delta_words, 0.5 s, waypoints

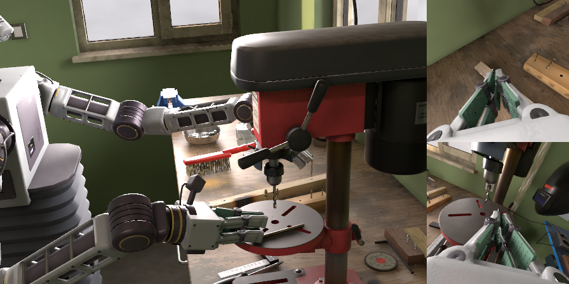R 42 501 829, 88 31 37, 39 0 -92, 5. L 230 658 1460, 69 70 -18, -23 -3 -97, 3. Camera 752, -2 37 93, 100 6 0

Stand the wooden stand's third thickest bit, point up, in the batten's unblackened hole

R right 0 tipaway 0 close 4 L left 1 down 7 tipright 1 close 3
